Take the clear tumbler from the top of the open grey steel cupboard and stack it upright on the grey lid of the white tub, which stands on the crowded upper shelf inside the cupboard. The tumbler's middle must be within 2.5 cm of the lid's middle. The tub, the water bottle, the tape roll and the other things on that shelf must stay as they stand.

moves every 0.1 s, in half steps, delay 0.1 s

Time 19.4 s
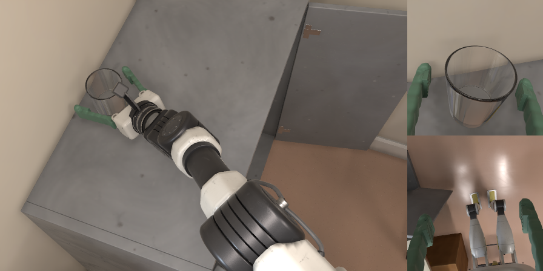C563 R669676279500600500594500465124e728595234 L440738397435541564570500571123e514656293

L500500500500500500460
L500500500500500500460
L500500500500500500470
hold
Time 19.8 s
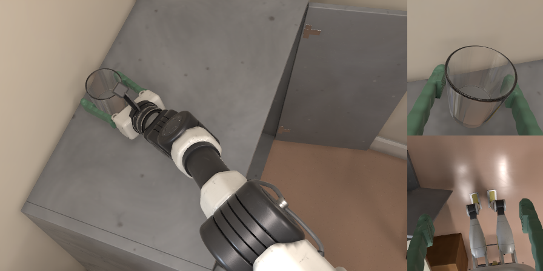C563 R669676279500600500594500465124e728595234 L440738397435541564570500571076e514656293

hold
hold
hold
hold
L504486499500502500500
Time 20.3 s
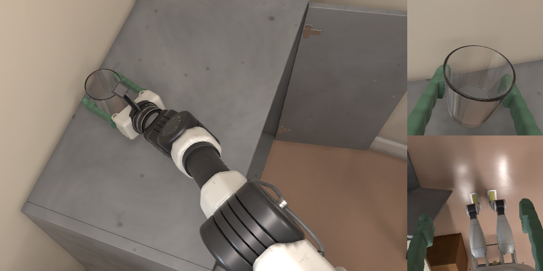C563 R669676279500600500594500465124e728595234 L440738397435541564570500571075e514656293

L514472498
L533460496500504500500
L551456492500506500500
L568460490500508500500e496444481
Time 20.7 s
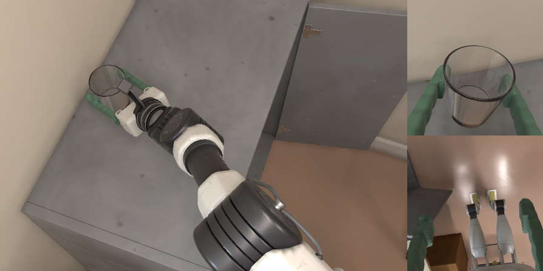C563 R669676279500600500594500465124e728595234 L447731396437541566572500569075e511648289

L578468491500508500500
L584476490500508500500
L588480491502506500500
L590486489500506500500
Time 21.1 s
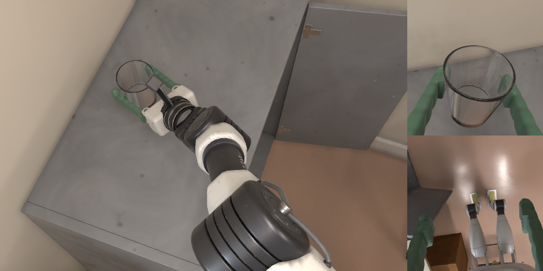C563 R669676279500600500594500465124e728595234 L464726394441541570576500565075e512638286

L592486491500508500500
L590488491500508500500e518472504
L590492489500506500500
L590494491500506500500
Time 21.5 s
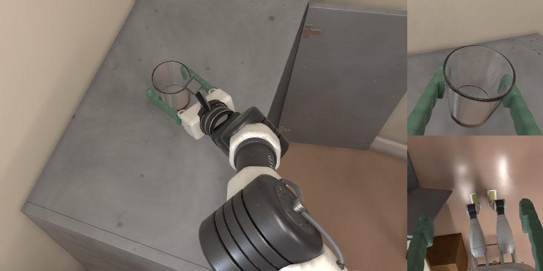C563 R669676279500600500594500465124e728595234 L483723392444540573579500561075e515632286

L588498491500506500500
L588500491500506500500
L590500489500508500500
L590500489500508500500e528492522
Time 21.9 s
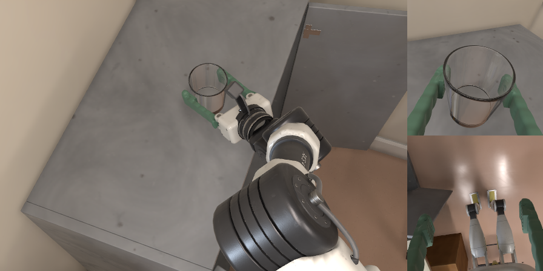C563 R669677279500600500594500465124e728595234 L502723390448540575582500557075e519630289

L588500489500506500500
L590504491500506500500
L590508491498508500500
L590508491500508500500
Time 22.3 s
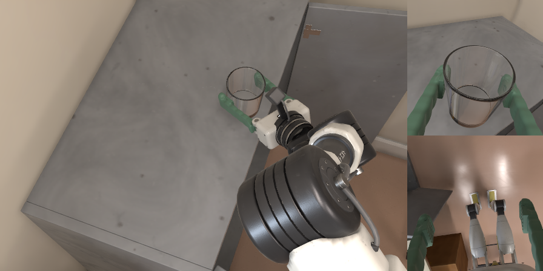C563 R669677279500600500594500465124e728595234 L522724388452541578585500552075e527630295

L588508489500508500500
L588510491500508500500e543514529
L588510493500510500500e531524526
L579512494500510500500e519534523
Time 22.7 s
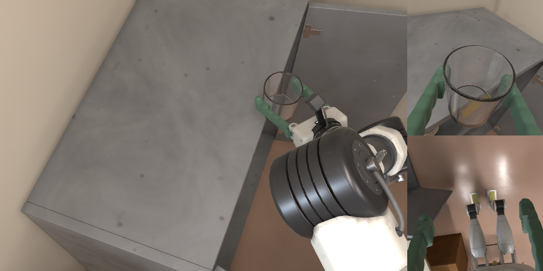C563 R669677279500600500594500465124e728595234 L541726387457540581588500547075e535633302

L571514495500508500500e520530521
L555514495500508500500
L539508497500506500500e513516512
L521504496
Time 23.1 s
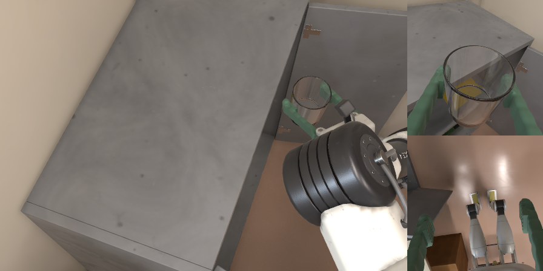C563 R669676279500600500594500465124e728595234 L553729386462540583591500542075e539638306

hold
L500500500
hold
hold
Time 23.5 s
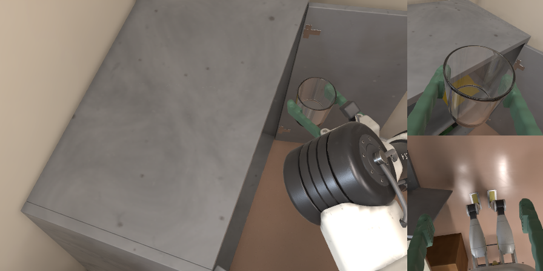C563 R669676279500600500594500465124e728595234 L554729386462541583591500542075e539639306

R500508500 L500506498
R500518500e503520506 L500518498e504512502
R500532500e505536511 L500532500e505524505
R502542500e506546513 L500542500e507532505
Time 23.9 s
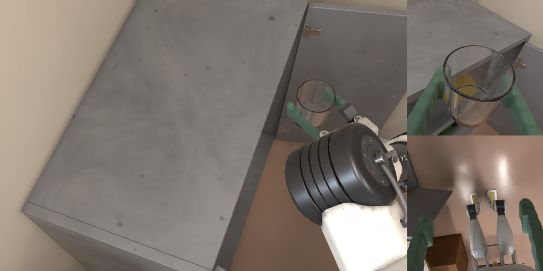C563 R669681279500600500594500465124e729599235 L554734386462541583591500541075e540642307

R500548500e510552517 L500548500500500500500e509538509
R500552500e510554519 L500552498e509540509
R500546500e508550517 L500544500e507538507
R500540500498500500500e506546513 L500538500e505536507
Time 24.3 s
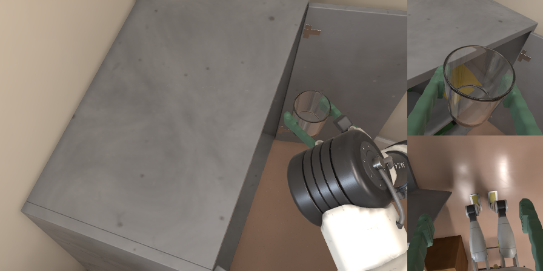C563 R669691279500600500594500465124e731610239 L554745386462541583591500541075e542651309

R500540500e506546513 L500538500e503536506
R500540500500500500500e507544511 L500538500e503536506
R502544500e509546511 L500540500e503536506
R502548502498500502500e508548513 L502540500e503538506
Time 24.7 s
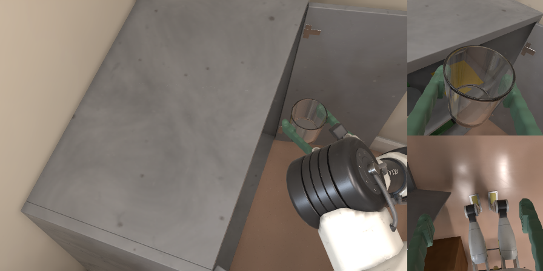C563 R669700279500600500594500465124e732620242 L554753386462541583591500541075e543659310

R501550504e508550515 L502540500e501540506
R503550506496500501500e506548515 L500538500e501538506
R503548506496500501500e506548515 L500538500e501536506
R501550506e506550515 L500536500e503536506
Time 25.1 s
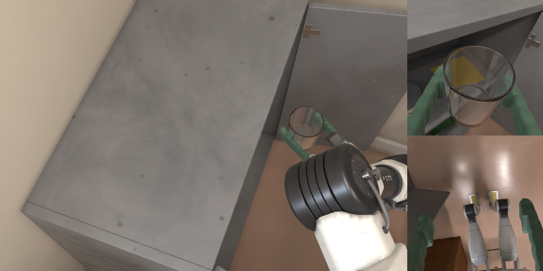C563 R670711281498600497594500465124e733631245 L554762386462541583591500541075e543667312

R503556506498500502500e508554517 L500540500e503540508
R503558506496500501500e508556519 L500542498e503542508
R503550508496500501500e506552517 L500534500e501536506
R501536506e503542510 L500522500e498528504
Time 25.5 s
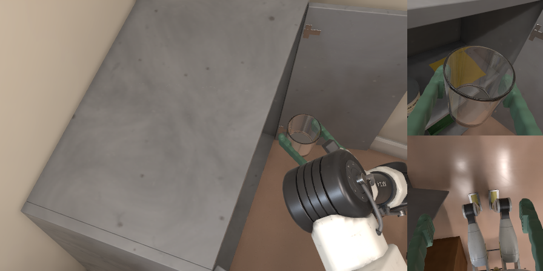C563 R670723282497600494594501465124e735642249 L554771386462541583591500541075e544676313

R502520502498500502500 L500510498
R500506498 L500500498
R500500498500500500500
hold
